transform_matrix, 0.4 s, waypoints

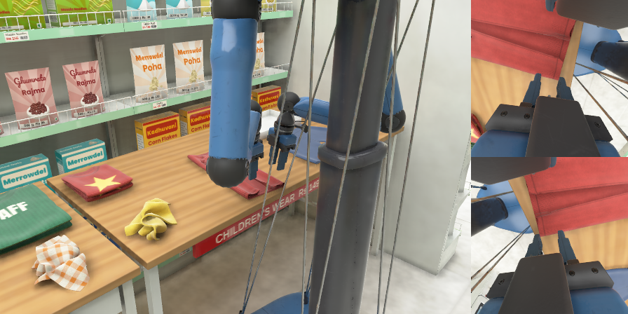R 238 -61 888, 12 9 -99, 99 0 12, 34. L 238 63 889, 13 -8 -99, -99 -2 -13, 34. Base. Camera -702 770 1454, 75 -52 -40, -58 -82 -1
right matrix: -0.012 0.992 0.124 0.238 0.996 0.001 0.088 -0.061 0.087 0.125 -0.988 0.888; gripper: 0.034
left matrix: 0.014 -0.992 0.127 0.238 -0.996 -0.025 -0.081 0.063 0.084 -0.126 -0.989 0.889; gripper: 0.034
base: 0.000 0.000 0.000

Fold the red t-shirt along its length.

right matrix: 0.003 0.993 0.119 0.227 0.996 -0.014 0.085 -0.059 0.086 0.118 -0.989 0.821
left matrix: -0.001 -0.993 0.114 0.228 -0.996 -0.009 -0.090 0.061 0.091 -0.114 -0.989 0.820
base: 0.000 0.000 0.001
